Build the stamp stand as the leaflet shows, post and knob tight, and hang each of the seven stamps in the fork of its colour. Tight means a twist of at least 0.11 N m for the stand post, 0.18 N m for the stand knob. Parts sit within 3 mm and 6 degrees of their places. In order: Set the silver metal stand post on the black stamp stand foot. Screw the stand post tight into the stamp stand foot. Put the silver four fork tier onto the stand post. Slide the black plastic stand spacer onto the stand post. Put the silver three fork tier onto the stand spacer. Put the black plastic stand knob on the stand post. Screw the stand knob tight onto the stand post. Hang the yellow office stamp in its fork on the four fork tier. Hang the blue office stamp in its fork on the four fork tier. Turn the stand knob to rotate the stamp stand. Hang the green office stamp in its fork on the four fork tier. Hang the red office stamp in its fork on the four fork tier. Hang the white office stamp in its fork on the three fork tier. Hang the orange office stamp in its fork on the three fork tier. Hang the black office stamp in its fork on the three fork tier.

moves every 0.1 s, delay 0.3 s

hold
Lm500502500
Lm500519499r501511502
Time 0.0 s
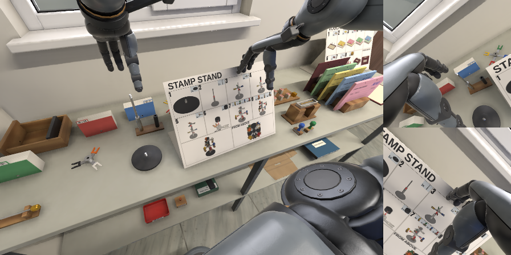C546 R548561362500600500451500587096t517487622i529606624m506607625r482607621e597505262 L464545336501600499549499413096t517513622i529394623m506393625r482393621e408505255

Lm500544486r504542495
Li500501500m500556464r505563468
Lm500543457r504553450
Lm500520468r501526456
hold
Lm500502494r500501493
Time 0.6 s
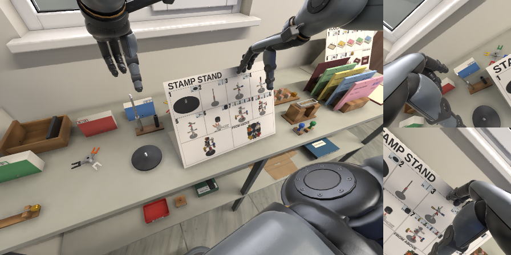C546 R548561362500600500451500587096t517487622i529606624m506607625r482607621e597505262 L464545336501600499549499413076t517513622i529395624m506446601r487448605e408505255

Li500501501m500500495r500499494
L499502501500501500500t500494502i499511502
L497504503500503500500t500489502i498517502r500499497
L494508506500506500500t500488501i499514500
L492512508500508500500t500488500i499509499
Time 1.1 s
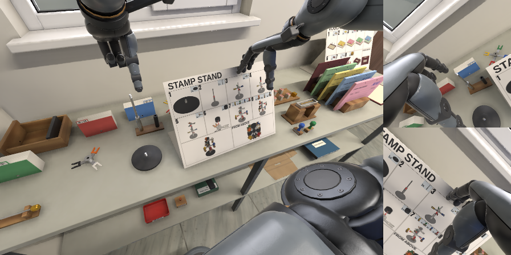C546 R548561362500600500451500587096t517487622i529606624m506607625r482607621e597505262 L464545336501600500548499413070t517513622i529395624m506457576r487460568e408505255

L490516510500510500500t500490500i499509500
L488519512500513500500t500488500i499512500
L487521513500514500500t500487500i500505500
L487521513500514499500i500505500
L488519512501513499500t500497500i500506500
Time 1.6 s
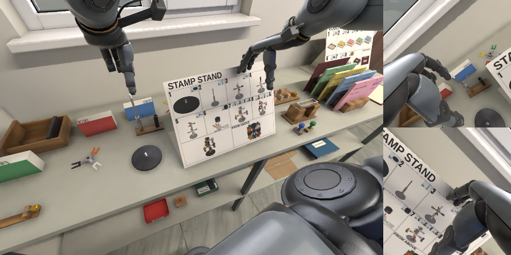C546 R548561362500600500451500587096t517487622i529606624m506607625r482607621e597505262 L460552341500600499535499406043t517495624i527416625m506456575r487460567e404509255

L490517511501511500500t501487498i499519496m500500498r500500498
L492513508500508500500t500499500i500501500m500500501r500499500
L494509506500506500500m500500501r500500501
L497505503500504500500i501490502m500500501r500500501
L499502501
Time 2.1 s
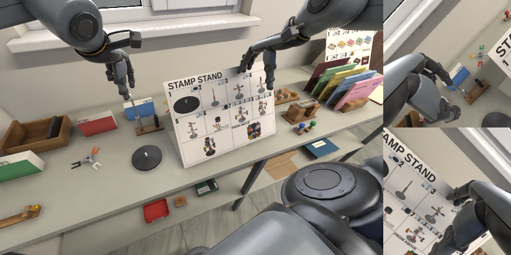C546 R548561362500600500451500587096t517487622i529606624m506607625r482607621e597505262 L454561347500600499513499401025t517484624i526429624m506456574r487460566e397518255

hold
hold
L498500503
L496500507
L495501511
L494503515
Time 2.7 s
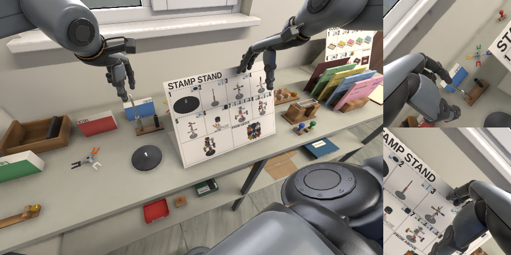C546 R548561362500600500451500587096t517487622i529606624m506607625r482607621e597505262 L452564349500600499507499400027t517484624i526424625m506456575r487460567e396521256

L492505518
L491507519
L492509519
L493511517
L494512515
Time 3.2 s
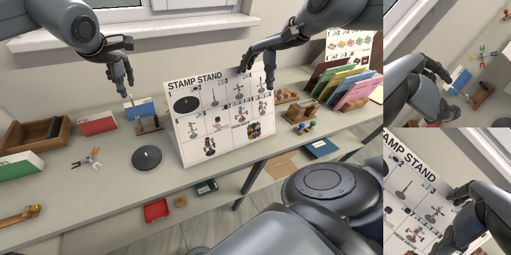C546 R548561362500600500451500587096t517487622i529606624m506607625r482607621e597505262 L449565355500600499507499400027t517484624i526424625m506456575r487460567e398523259

L494512514501499500500
L495512511
L497513508
L499511505
L499508503
